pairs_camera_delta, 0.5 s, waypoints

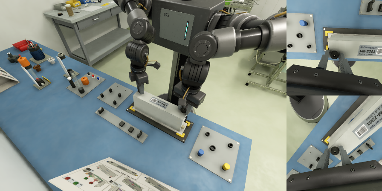R -15 -32 698, 4 68 73, 38 66 -64, 31. L 179 60 599, 4 68 73, -70 -50 50, 31. Base. Camera 623, -4 -68 -73

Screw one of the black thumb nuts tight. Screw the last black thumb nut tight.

R: position x=+0 y=-1 z=+0 rotation rx=-0.3 ry=-4.3 rz=-4.6 grip=-17 | L: position x=+0 y=+0 z=+0 rotation rx=-0.3 ry=-4.6 rz=-5.0 grip=-17 | base forward=+0 left=+0 turn_left=+0.0
